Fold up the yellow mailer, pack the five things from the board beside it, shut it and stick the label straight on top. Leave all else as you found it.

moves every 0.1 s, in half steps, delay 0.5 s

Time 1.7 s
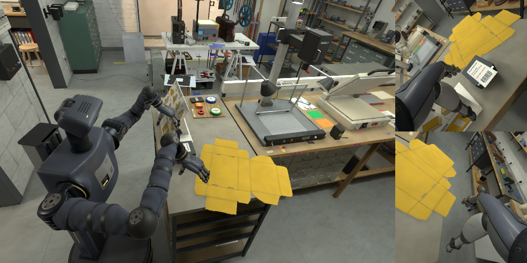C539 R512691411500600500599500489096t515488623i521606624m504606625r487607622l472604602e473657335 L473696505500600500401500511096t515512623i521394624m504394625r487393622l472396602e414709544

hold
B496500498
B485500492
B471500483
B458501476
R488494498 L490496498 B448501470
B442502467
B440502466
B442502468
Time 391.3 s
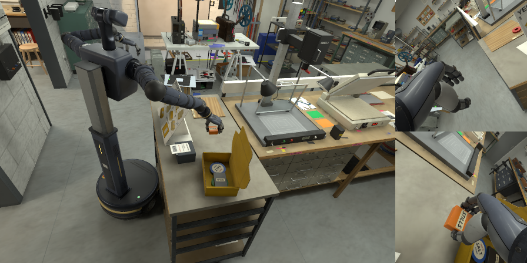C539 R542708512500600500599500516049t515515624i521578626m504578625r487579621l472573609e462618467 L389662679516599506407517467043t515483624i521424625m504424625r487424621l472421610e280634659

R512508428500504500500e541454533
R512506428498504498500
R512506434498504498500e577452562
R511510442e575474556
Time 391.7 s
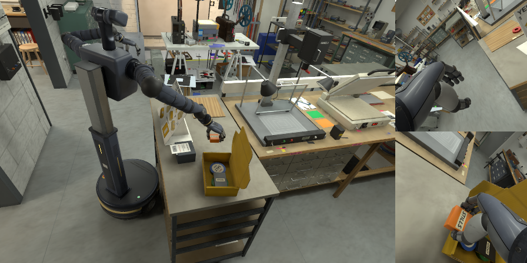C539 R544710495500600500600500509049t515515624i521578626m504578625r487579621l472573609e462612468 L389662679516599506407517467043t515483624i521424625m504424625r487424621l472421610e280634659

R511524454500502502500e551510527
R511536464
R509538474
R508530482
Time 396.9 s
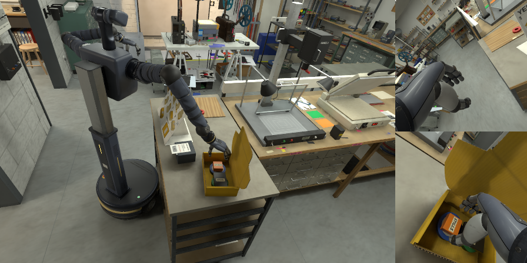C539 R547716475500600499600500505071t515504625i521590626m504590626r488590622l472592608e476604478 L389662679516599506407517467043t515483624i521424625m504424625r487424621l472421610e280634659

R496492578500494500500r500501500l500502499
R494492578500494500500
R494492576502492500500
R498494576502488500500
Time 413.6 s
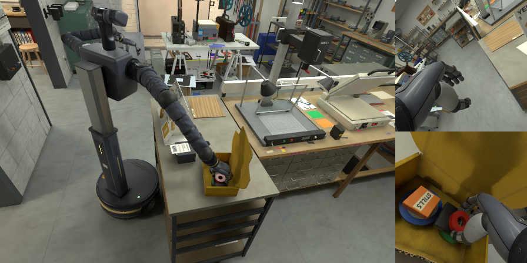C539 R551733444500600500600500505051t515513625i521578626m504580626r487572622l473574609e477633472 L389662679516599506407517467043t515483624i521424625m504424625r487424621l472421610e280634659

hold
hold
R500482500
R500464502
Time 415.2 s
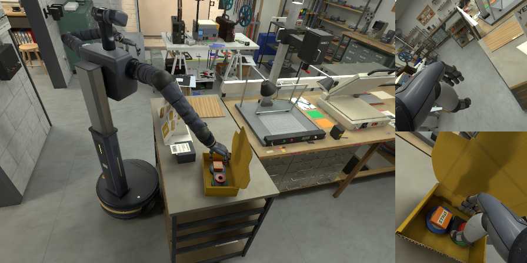C539 R546714467500600499600500504050t515519624i521582626m504584625r487587621l474585610e470607474 L389662679516599506407517467043t515483624i521424625m504424625r487424621l472421610e280634659

R496490592502494500500t500508500i500497500m500498500r500497500l499499498
R496484590502492500500t500503500m500497500r500497500l499505498
R498468584500488500500t500507499i500496499m500497499r500498500l499498498
R500452580500484500500t501513498i500491499m500495499r500497500l499497499e519450544
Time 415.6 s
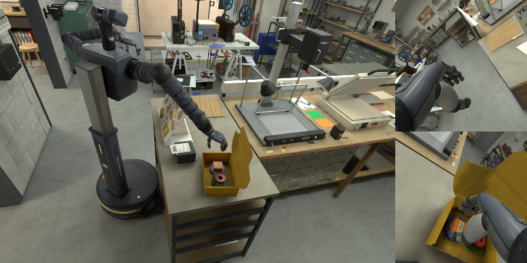C539 R544711487500600499600500506055t515512624i521583626m504582625r487583621l474583611e470601476 L389662679516599506407517467043t515483624i521424625m504424625r487424621l472421610e280634659

R500442574500480500500t500502500i500498500m500499500
R500440572500480500500t499496501i500500501m500499501r500497500l500497500
R502438568502480500500t499493501
R500438568502480502500t500497500i500499500m500498500r500498500l500498500
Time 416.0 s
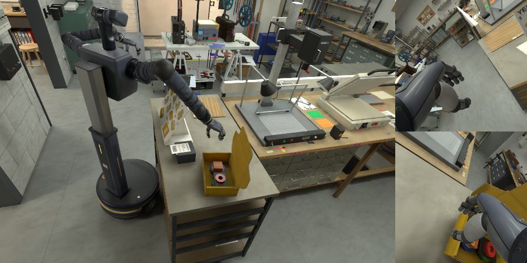C539 R543707506500600500599500512046t515518624i521579625m504579625r487580621l473584609e473597480 L389662679516599506407517467043t515483624i521424625m504424625r487424621l472421610e280634659

R499442564502482502500
R499448558500484500500t500501500m500499500r500499500l500499500
R499458546500486500500m500499500
R499470532502490500500
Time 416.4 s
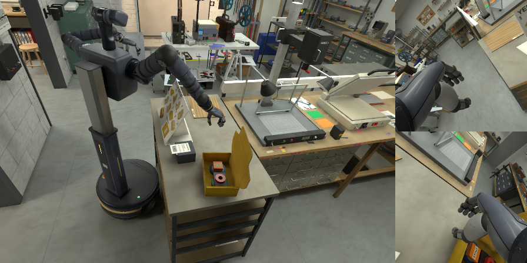C539 R543694522500600499596500527042t515519624i521576626m504576625r487576621l473579609e475584491 L389662679516599506407517467043t515483624i521424625m504424625r487424621l472421610e280634659

R500484516502494500500
hold
hold
hold
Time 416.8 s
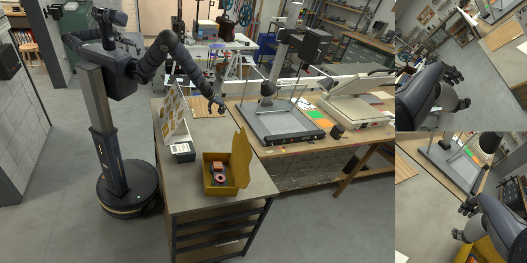C539 R543683535500600499592501538041t515519624i521575625m504575625r487575621l473577609e474573504 L389662679516599506407517467043t515483624i521424625m504424625r487424621l472421610e280634659

hold
hold
R500496500 L500496500
R500486500e500486498 L500486500e500486500
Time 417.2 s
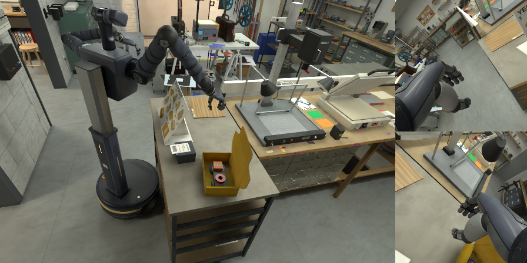C539 R543681537500600500591500541040t515520624i521575625m504574625r488575621l473577609e474572506 L389662679516599506407517467043t515483624i521424625m504424625r487424621l472421610e280634659

R500470500e500470498 L500470500e500470500
R500458498e498458500 L500458500e500458500
R500448498e494452508 L500448498e502456502
R500450500e496454506 L500452500e502458502
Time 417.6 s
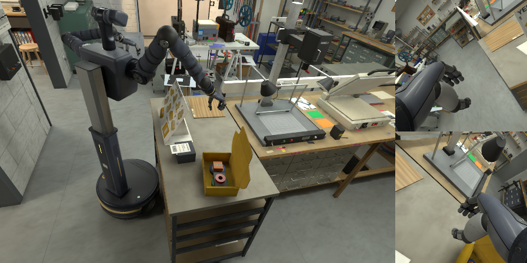C539 R543680537500600500591500541040t515520624i521575625m504574625r488575621l473577609e474572506 L389662679516599506407517467043t515483624i521424625m504424625r487424621l472421610e280634659

R500456502e498456502 L498456500e500460500
R500462502e502460500 L500460500e500460500
R500460500e500460500 L500460500e500458500
R500460498e500460500 L500460500e500460500
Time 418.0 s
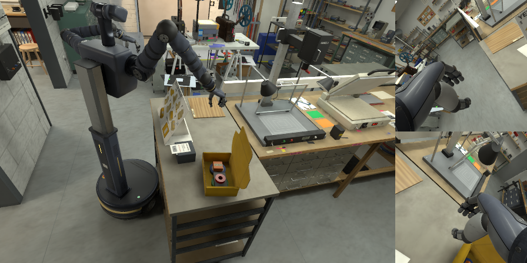C539 R543672537500600500591500541040t515520624i521575625m504574625r488575621l473577609e473563506 L389653679516599506407517467043t515483624i521424625m504424625r487424621l472421610e281626659

R500462498e500460498 L500462500e500460500
R500462500e502460498 L500462500e500460500
R500466500e504464494 L500466500e498460498
R500478500e506474490 L500478500e498468498
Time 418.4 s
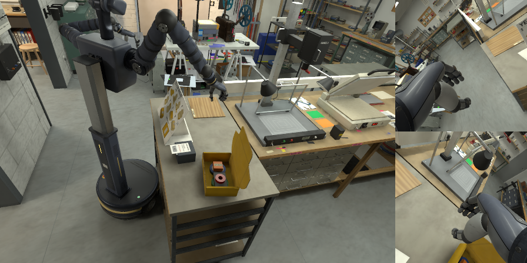C539 R543661537500600500591500541040t515520624i521575625m504574625r488575621l473577609e473554507 L389643679516599506407517467043t515483624i521424625m504424625r487424621l472421610e281617659

R500492500
hold
hold
hold
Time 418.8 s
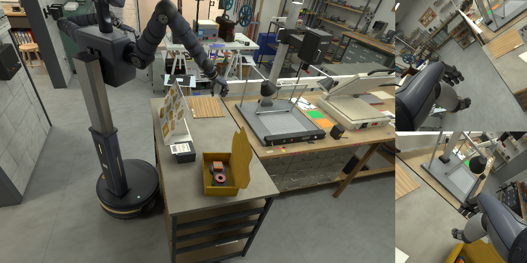C539 R543653537500600500591500541040t515520624i521575625m504574625r488575621l473577609e473546506 L389635679516599506407517467043t515483624i521424625m504424625r487424621l472421610e281608659

hold
B499500501
B495500503
L500498498 B488500506
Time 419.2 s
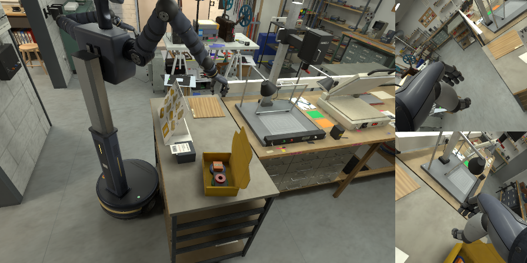C539 R543653537500600500591500541040t515520624i521575625m504574625r488575621l473577609e474545506 L389635679516599506407517467043t515483624i521424625m504424625r487424621l472421610e280607659

B480500510
B472500515
B465499519
B459499522
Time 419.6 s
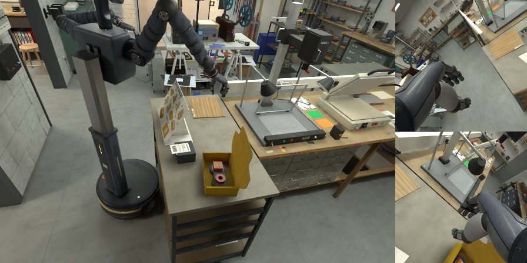C539 R543653537500600500591500541040t515520624i521575625m504574625r488575621l473577609e474545505 L388635679516599505407517467043t515483624i521424625m504424625r487424621l472421610e280607658

R498498498 L496498496 B454499524
B448499526
B443498529
R498500496 B438498531
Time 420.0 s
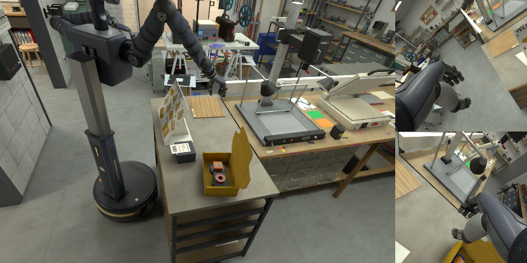C539 R537653533500600500589500546040t515520624i521575625m504574625r488575621l473577609e470545499 L376635667516599506409517463043t515483624i521424625m504424625r487424621l472421610e270607644

B435498532
B432498534
B430498536
B428497536
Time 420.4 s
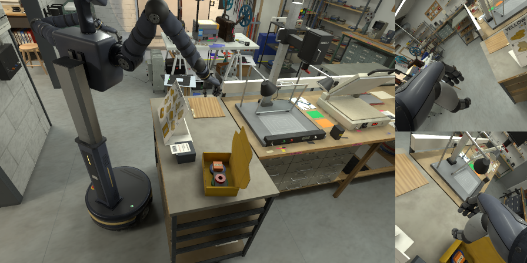C539 R527653526500600500585500553040t515520624i521575625m504574625r488575621l473577609e464545487 L356635646515599508412517455043t515483624i521424625m504424625r487424621l472421610e253607615

B428497536
B428498535
B429498534
R502500500 B430498536
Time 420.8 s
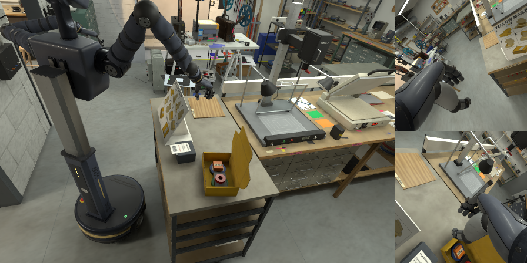C539 R517653516500600500580500560040t515520624i521575625m504574625r488575621l473577609e457545470 L335635620515599509417517447043t515483624i521424625m504424625r487424621l472421610e234607576

B433497535
B437498532
B441498529
B445498526
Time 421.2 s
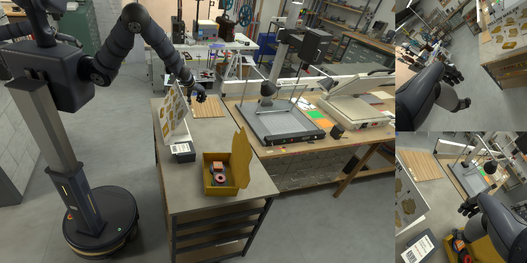C539 R507653504500600500573500569040t515520624i521575625m504574625r488575621l473577609e452545452 L315635587514599511423517439043t515483624i521424625m504424625r487424621l472421610e219607532

B450498525
B456499521
B463499517
R502502502 B469499515
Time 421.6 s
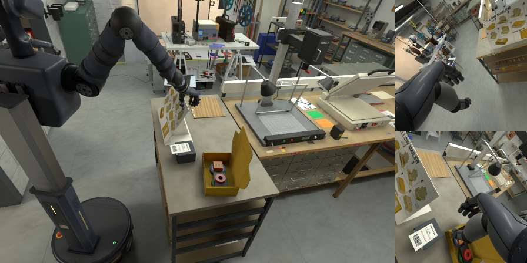C539 R498653492500600500566500576040t515520624i521575625m504574625r488575621l473577609e449545435 L299635556513598512430517431043t515483624i521424625m504424625r487424621l472421610e209607492

B476499512
B484499507
B491500503
B497500500
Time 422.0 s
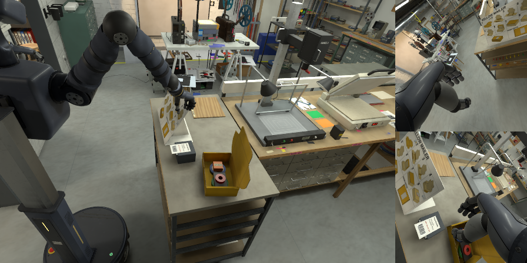C539 R493653483500600500560500580040t515520624i521575625m504574625r488575621l473577609e448545423 L290634533512598513434517427043t515483624i521424625m504424625r487424621l472421610e205607463

L502502506 B500500496
B501500488
B500500480
B500500472
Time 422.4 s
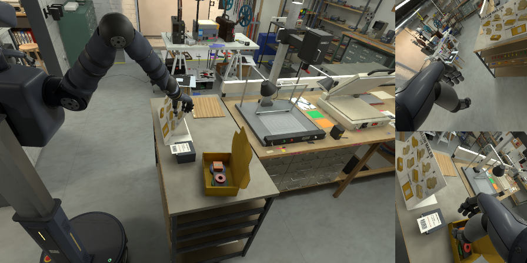C539 R492653479500600500558500581040t515520624i521575625m504574625r488575621l473577609e448545418 L287634524511598513436517425043t515483624i521424625m504424625r487424621l472421610e204607452

R502498494 L502498496 B500500464
B500500456
L502500502 B500500450
R500502500 B500500445
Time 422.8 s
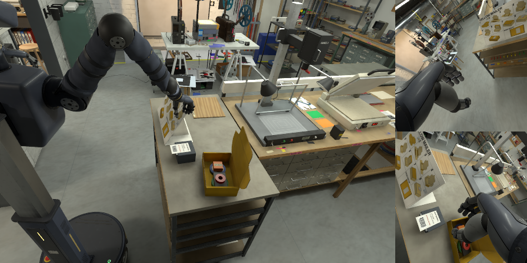C539 R494653474500600500561500579040t515520624i521575625m504574625r488575621l473577609e448545414 L291635527512599512434517427043t515483624i521424625m504424625r487424621l472421610e205607457

B500500439
R500500498 B500500433
B500500429
L502498498 B500500426
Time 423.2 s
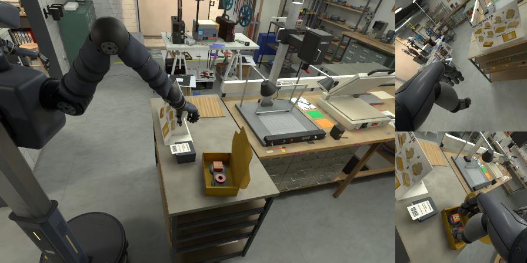C539 R501653454500600500571500571040t515520624i521575625m504574625r488575621l473577609e447545400 L306635531513599511425517436043t515483624i521424625m504424625r487424621l472421610e212607474

R500500498 B500500422
B500500419
L500500500 B500500417
B500500417
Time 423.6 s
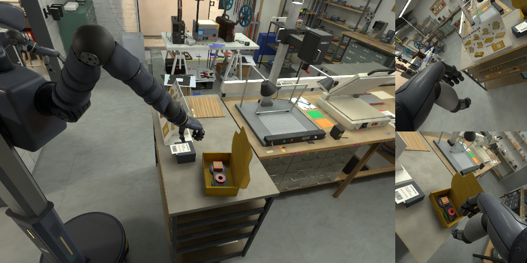C539 R505653421500600500583500556040t515520624i521575625m504574625r488575621l473577609e443545379 L330635536515599508414517452043t515483624i521424625m504424625r487424621l472421610e226607498

R500500498 B500500416
B499499416
B499499417
B500499419
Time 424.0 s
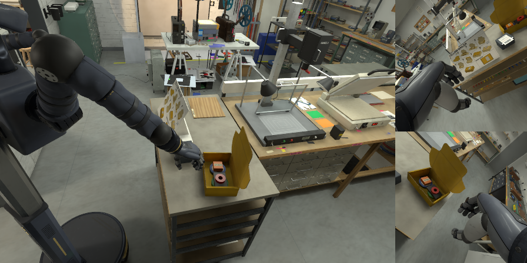C539 R502653381500600500594500534040t515520624i521575625m504574625r488575621l473577609e431545355 L360635535517599504405517474043t515483624i521424625m504424625r487424621l472421610e250607523

B500499421
B500499425
B500499429
B500499433
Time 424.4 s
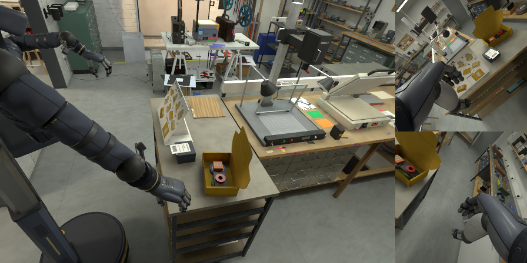C539 R489653342500600500600500510040t515520624i521575625m504574625r488575621l473577609e414545334 L390635526517599500401517499043t515483624i521424625m504424625r487424621l472421610e280607542

B499499438
R500498502 B499499444
B500499450
L498500502 B500499456
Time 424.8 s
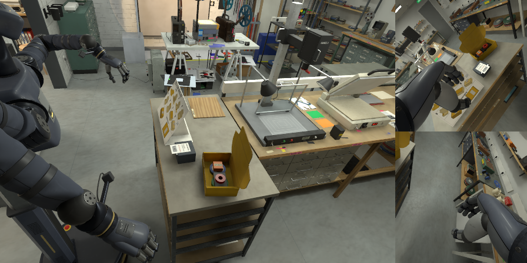C539 R469653310500600500599500487040t515520624i521575625m504574625r488575621l473577609e394545320 L414635512517599496404517521043t515483624i521424625m504424625r487424621l472421610e311607552

R502500502 B500499463
B499499470
B499499478
B500499485
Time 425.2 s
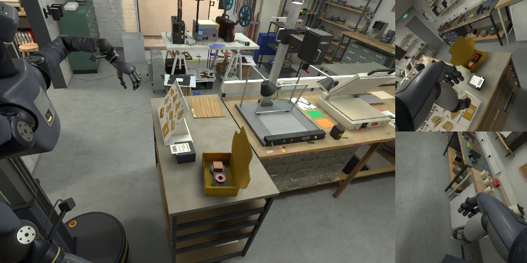C539 R449653289500600500595500470040t515520624i521575625m504574625r488575621l473577609e377545312 L430635497516599493409517538043t515483624i521424625m504424625r487424621l472421610e336607555

R500500502 L496500502 B500499492
B504499498
B514499501
B528499503
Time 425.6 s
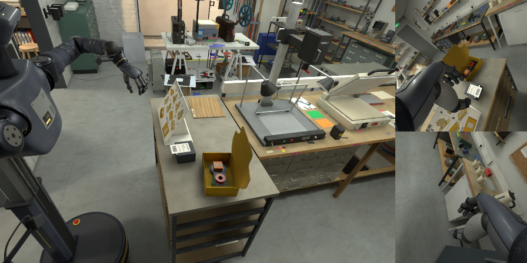C539 R437653279500600500592500461040t515520624i521575625m504574625r488575621l473577609e367545309 L437635489515599492413517546043t515483624i521424625m504424625r487424621l472421610e349607555

B540500508
B550501510
B557501509
B562501506
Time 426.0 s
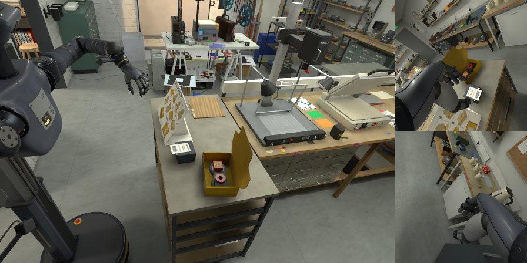C539 R435653277500600500591500458040t515520624i521575625m504574625r488575621l473577609e367545309 L440634487515598492414518548043t515483624i521424625m504424625r487424621l472421610e355607555

B563501505
B561501505
B556502504
B549502503
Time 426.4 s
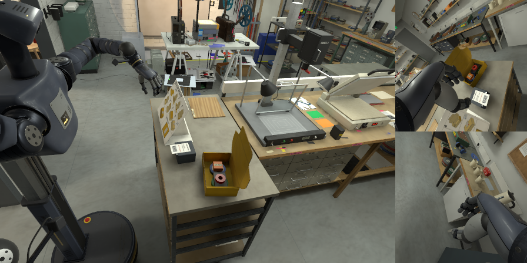C539 R457653282500600500591500459040t515520624i521575625m504574625r488575621l473577609e387545313 L462635491515599492414517548043t515483624i521424625m504424625r487424621l472421610e375607559

B538501501
B526501499
B513501500
hold
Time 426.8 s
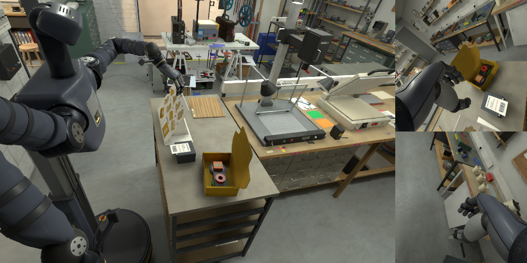C539 R483653287500600500591500459040t515520624i521575625m504574625r488575621l473577609e414545318 L487635497515599492414517548043t515483624i521424625m504424625r487424621l472421610e399607564

hold
hold
hold
L508502502
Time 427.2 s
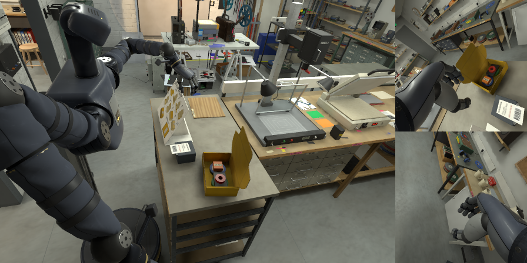C539 R497653291499600500591501460040t515520624i521575625m504574625r488575621l473577609e426545321 L500635500514599492413517547043t515483624i521424625m504424625r487424621l472421610e411607567

hold
hold
hold
hold
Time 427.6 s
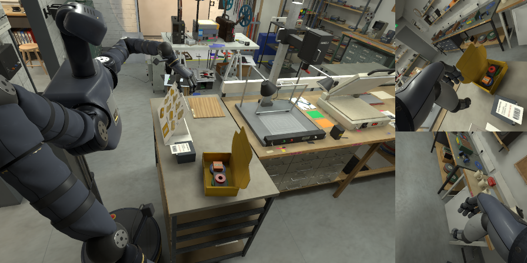C539 R495653290500600500591500459040t515520624i521575625m504574625r487575621l473577609e426545320 L498634499515598492414517547043t515483624i521424625m504424625r487424621l472421610e411607567

B500500500
R504502502
R508506508502500500500
R510512518506500498500
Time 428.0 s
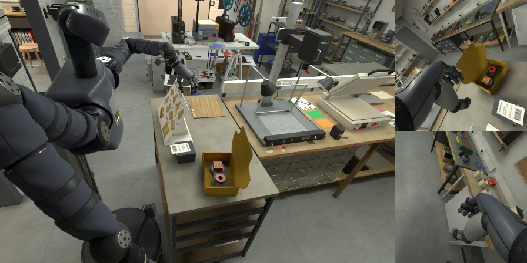C539 R495653290500600500591500459040t515520624i521575625m504574625r488575621l473577609e426545320 L499635499515599492414517548043t515483624i521424625m504424625r487424621l472421610e411607567

R517520528510498496500
R523526539514498496500
R531530551518498494500
R540534565520498494500
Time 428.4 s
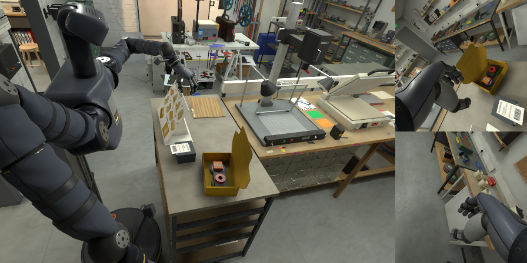C539 R496654291500600501591500459040t515520624i521575625m504574625r488575621l473577609e426545320 L499635499515599492414517548043t515483624i521424625m504424625r487424621l472421610e411607567

R544534581524496491500
R546532593528496491500
R550528605532496489500
R551522617534496489500
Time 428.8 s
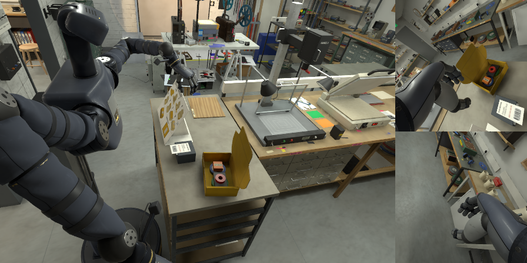C539 R500659299503599511592501460040t515520624i521575625m504574625r488575621l473577609e427550315 L498635499515599492414517548043t515483624i521424625m504424625r487424621l472421610e411607567

R551512629536494489500e527576457
R551500637538494489500
R551492633538496489500
R552494605528500489500
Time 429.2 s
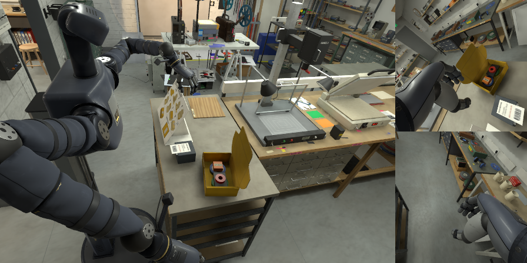C539 R511666320509595531593503463040t515520624i521575625m504574625r488575621l473577609e430562305 L499635499515599492414517548043t515483624i521424625m504424625r487424621l472421610e411607567

R558508567514506490500e535606477
R563518547504508492500
R563520549500508496500
R559518559
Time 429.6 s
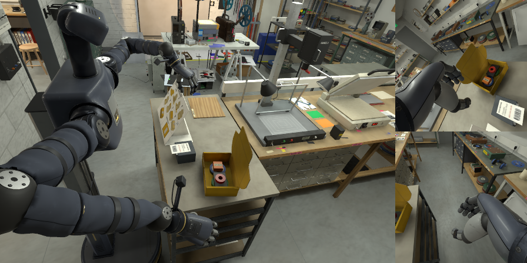C539 R522666349514582556595505468040t515520624i521575625m504574625r488575621l473577609e436580296 L499635499515599492414517548043t515483624i521424625m504424625r487424621l472421610e411606567

R556514575498502500500e570598518
R552506587494498502500
R550500599490494502500
R540502597486492506500e593562554
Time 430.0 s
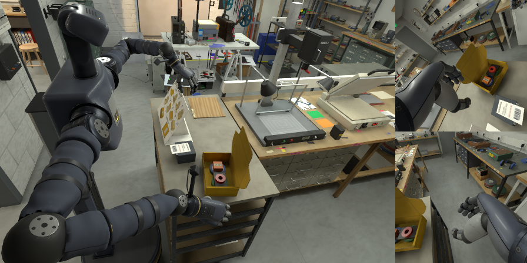C539 R535669363521578560593502464040t515520624i521575625m504574625r488575621l473577609e446602293 L498635499515599492414517548043t515483624i521424625m504424625r487424621l472421610e411607567

R534502587480492506500
R528498583474488507500e590528568
R520494582472486509500
R512486578470484507500e580504574
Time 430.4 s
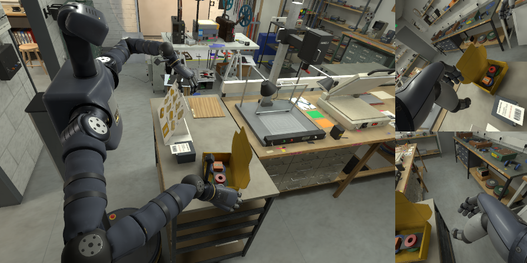C539 R547671380519580557594503465040t515520624i521575625m504574625r487575621l473577609e463622300 L499635499515599492414517548043t515483624i521424625m504424625r487424621l472421610e411607567

R506482574470484505500
R502474570470484505500e566486572
R497472562472484505500
R495472554472486503500
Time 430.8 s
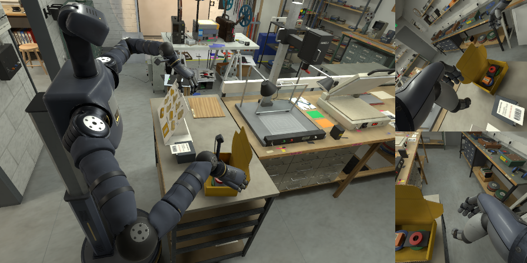C539 R553671398509590543596503473040t515520624i521575625m504574625r487575621l473577609e482629314 L499635499515599492414517548043t515483624i521424625m504424625r487424621l472421610e411606567

R493474544474488501500e541476557
R493472538478488501500
R493476530482490500500
R493480524484492500500
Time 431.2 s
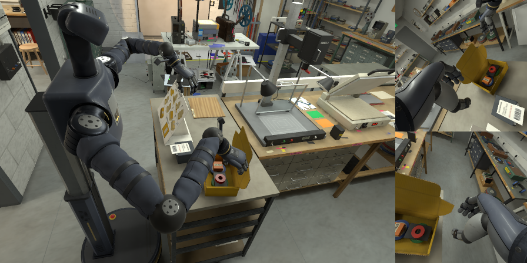C539 R553666414501598521599502486040t515520624i521575625m504574625r487575621l473577609e496627330 L499635499515599492414517548043t515483624i521424625m504424625r487424621l472421610e411606567

R494486514488496500500
R496490508494498500500
R498496504498498500500
hold
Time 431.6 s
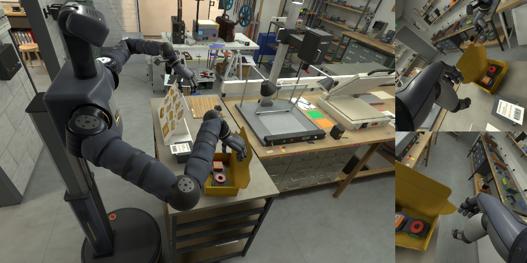C539 R551661421500600506600501493040t515520624i521575625m504574625r487575621l473577609e503622341 L499635500515599492414517548043t515483624i521424625m504424625r487424621l472421610e411607567

hold
hold
R500500502 L502500500
R504500506 L516506504498494502500
